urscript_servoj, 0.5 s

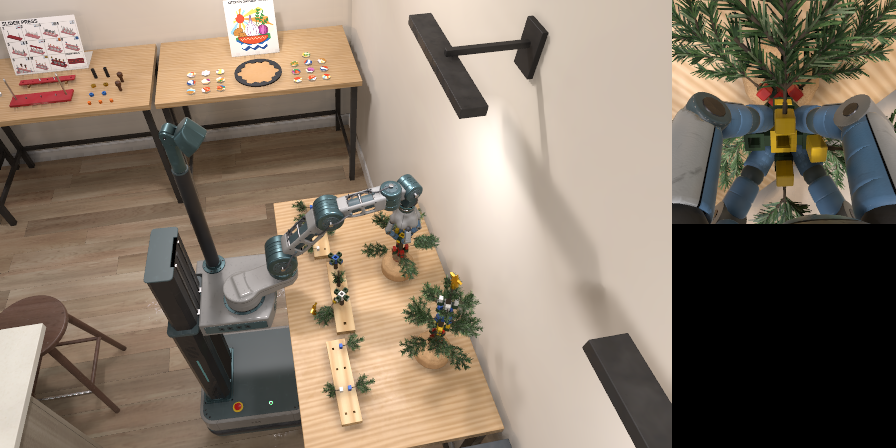R joints -19 15 35 54 -18 91 19, 678 105 221, 1 0 -100, 100 5 1, 26, tips 0 -23 156, 22 0 157, 0 22 156, -23 0 157. Torso joints 594. Base. Camera 303 -984 1665, 7 63 -77, 99 -12 -1
servoj([-0.3259, 0.2638, 0.6023, 0.9475, -0.3155, 1.5808, 0.3276])
rq_move(214)
set_thumb([0.000, -0.023, 0.156])
set_index([0.022, 0.000, 0.157])
set_middle([0.000, 0.022, 0.156])
set_ring([-0.023, 0.000, 0.157])
set_torso([0.594])
set_base([0.000, 0.000, 0.0000])

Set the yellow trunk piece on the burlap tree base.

servoj([-0.4299, 0.4276, 0.6441, 0.9113, -0.4511, 1.5764, 0.4039])
rq_move(237)
set_thumb([0.000, -0.018, 0.154])
set_index([0.011, 0.001, 0.153])
set_middle([0.003, 0.009, 0.150])
set_ring([-0.016, 0.001, 0.154])
set_base([0.000, 0.000, -0.0003])
